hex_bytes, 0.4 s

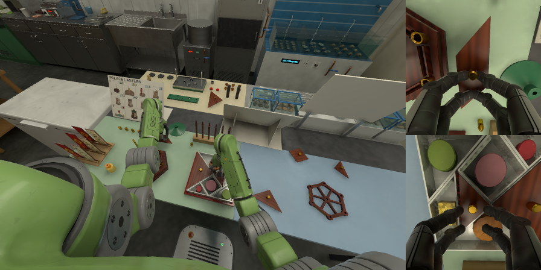R 94 735 324, 1 100 0, -98 1 22, 32, tips 18 -23 147, 18 25 147, -18 22 146, -18 -23 146. L -249 729 541, 0 100 0, 24 0 97, 9, tips 19 11 146, 18 -14 145, -18 -5 145, -18 5 145. Base. Camera 1653, 0 79 61, 100 0 0

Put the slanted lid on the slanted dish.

83A72A69280181678EC268008008008007EF7F38008008008008008005FC75F6217F07FE6DCFFF8007DE7E98008367BE80082D7C08007D27BF800800800
